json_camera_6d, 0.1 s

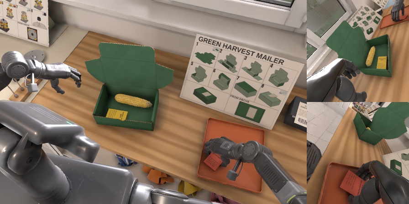R 244 222 988, 2 55 83, -73 -57 39, 54, tips 15 10 124, 21 79 125, 4 79 125, -12 81 122, -26 83 111. L -329 -57 989, 11 52 85, -87 46 -18, 50, tips 15 -14 124, 21 -80 126, 4 -79 125, -13 -80 121, -28 -82 110. Base. Camera 1728, -3 -56 -83
{"right": {"position": [0.244, 0.222, 0.988], "rotation": [-0.687, 0.612, -0.392, -0.727, -0.566, 0.389], "gripper": 0.054, "thumb": [0.015, 0.010, 0.124], "index": [0.021, 0.079, 0.125], "middle": [0.004, 0.079, 0.125], "ring": [-0.012, 0.081, 0.122], "little": [-0.026, 0.083, 0.111]}, "left": {"position": [-0.329, -0.057, 0.989], "rotation": [0.483, 0.718, -0.502, -0.870, 0.461, -0.176], "gripper": 0.050, "thumb": [0.015, -0.014, 0.124], "index": [0.021, -0.080, 0.126], "middle": [0.004, -0.079, 0.125], "ring": [-0.013, -0.080, 0.121], "little": [-0.028, -0.082, 0.110]}, "base": [0.000, 0.000, 0.000]}

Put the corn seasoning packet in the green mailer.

{"right": {"position": [0.244, 0.222, 0.989], "rotation": [-0.687, 0.613, -0.392, -0.727, -0.567, 0.387], "gripper": 0.037, "thumb": [0.015, 0.014, 0.124], "index": [0.021, 0.074, 0.125], "middle": [0.004, 0.074, 0.125], "ring": [-0.012, 0.076, 0.122], "little": [-0.027, 0.091, 0.109]}, "left": {"position": [-0.329, -0.057, 0.989], "rotation": [0.483, 0.718, -0.502, -0.870, 0.461, -0.176], "gripper": 0.050, "thumb": [0.015, -0.014, 0.124], "index": [0.021, -0.079, 0.126], "middle": [0.004, -0.079, 0.125], "ring": [-0.013, -0.080, 0.121], "little": [-0.028, -0.082, 0.109]}, "base": [0.000, 0.000, 0.000]}
